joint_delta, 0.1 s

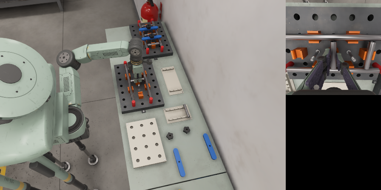R joints -95 104 73 106 71 102 -16, 576 286 78, 0 0 -100, 0 100 0, 15. Torso joints 580. Base. Camera 462 -431 1006, 11 54 -84, 98 -20 0

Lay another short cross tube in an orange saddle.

R500499500500500501505511
